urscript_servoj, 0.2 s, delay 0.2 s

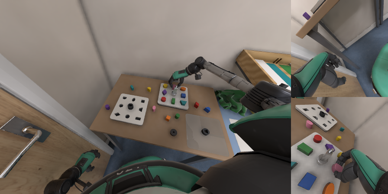R joints 52 56 -53 61 106 -64 -73, 534 -383 848, 0 0 -100, 49 87 0, 21, tips 15 29 124, 24 64 125, 7 65 125, -10 43 56, -22 41 51. L joints -36 32 -7 108 34 -27 -20, 245 238 644, 0 1 -100, -88 47 1, 40, tips 15 -19 125, 21 -74 125, 4 -74 125, -12 -75 122, -27 -77 109. Torso joints 302. Base. Camera 105 -22 1351, 60 -19 -78, -28 -96 2
servoj([0.8991, 0.9807, -0.9276, 1.0704, 1.8538, -1.1231, -1.2722]) # right
rq_move(199) # right
set_thumb([0.015, 0.029, 0.124]) # right
set_index([0.024, 0.064, 0.125]) # right
set_middle([0.007, 0.065, 0.125]) # right
set_ring([-0.010, 0.043, 0.056]) # right
set_little([-0.022, 0.041, 0.051]) # right
servoj([-0.6350, 0.5620, -0.1285, 1.8907, 0.5950, -0.4764, -0.3546]) # left
rq_move(148) # left
set_thumb([0.015, -0.019, 0.125]) # left
set_index([0.021, -0.074, 0.125]) # left
set_middle([0.004, -0.074, 0.125]) # left
set_ring([-0.012, -0.075, 0.122]) # left
set_little([-0.027, -0.077, 0.109]) # left
set_torso([0.302])
set_base([0.000, 0.000, 0.0000])

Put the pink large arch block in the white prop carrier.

servoj([0.8930, 0.9699, -0.9267, 1.0540, 1.8538, -1.1187, -1.2855]) # right
rq_move(238) # right
set_thumb([0.017, 0.046, 0.119]) # right
set_index([0.023, 0.057, 0.124]) # right
set_middle([0.006, 0.056, 0.122]) # right
set_little([-0.021, 0.041, 0.052]) # right
set_thumb([0.015, -0.019, 0.124]) # left
set_index([0.021, -0.075, 0.125]) # left
set_middle([0.004, -0.075, 0.125]) # left
